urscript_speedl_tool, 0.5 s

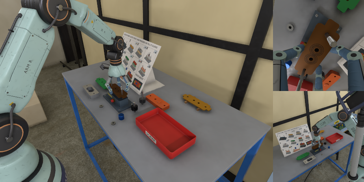R -116 492 809, 0 100 0, 82 0 57, 68, tips 0 -47 147, 34 20 146, -34 21 146. Base. Camera 568, -2 53 85, 100 4 0

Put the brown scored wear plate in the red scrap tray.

speedl(in_tool([0.000, 0.000, -0.114, 0.00, 0.00, 0.00]), a=5)
rq_move(159)
set_thumb([0.000, 0.000, 0.000])
set_index([0.004, -0.001, 0.000])
set_middle([-0.004, -0.001, 0.000])
set_base([0.000, 0.000, 0.000])
